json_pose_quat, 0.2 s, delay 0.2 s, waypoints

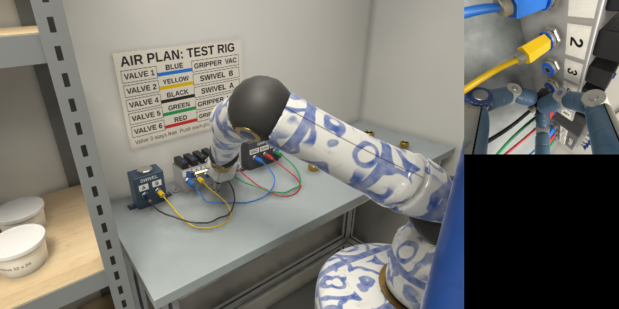R 657 179 48, 76 -19 -63, 49 -47 73, 6, tips 0 -15 132, 3 2 126, -12 8 133. Base. Camera -224 462 532, 85 -32 -41, -37 -93 -5
{"arm": {"position": [0.657, 0.179, 0.048], "rotation": [0.290, 0.795, 0.426, 0.320], "gripper": 0.006, "thumb": [0.000, -0.015, 0.132], "index": [0.003, 0.002, 0.126], "middle": [-0.012, 0.008, 0.133]}, "base": [0.000, 0.000, 0.000]}

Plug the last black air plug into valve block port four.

{"arm": {"position": [0.659, 0.180, 0.048], "rotation": [0.290, 0.794, 0.426, 0.322], "gripper": 0.011, "thumb": [0.000, -0.018, 0.132], "index": [0.006, 0.003, 0.126], "middle": [-0.014, 0.010, 0.133]}}
